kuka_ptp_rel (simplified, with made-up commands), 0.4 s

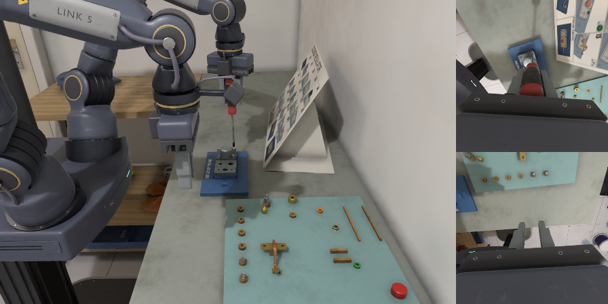R joints -6 9 -6 101 -20 71 6, 406 -276 1047, 0 0 -100, 1 -100 0, 24. L joints -24 28 -5 87 -17 72 92, 476 116 1039, 0 0 -100, 92 -39 0, 30. Torso joints 505. Base. Camera 498 -761 1350, -4 88 -47, 100 2 -4

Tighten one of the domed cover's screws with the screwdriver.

L: PTP_REL {A1 -0.78, A2 0.63, A3 -1.47, A4 0.29, A5 0.56, A6 -0.76, A7 7.22}
L: GRIP(1.4)
